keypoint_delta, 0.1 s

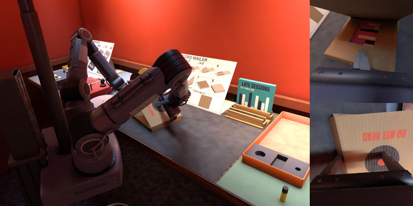R 7 557 1024, -37 75 55, -43 -66 62, 105. L -89 578 1138, 71 54 -45, -63 20 -75, 0. Base. Camera 623, -3 43 90, 100 6 0

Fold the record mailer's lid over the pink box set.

R500500501497497504501502498 L501504500498503500498503500 B500500500
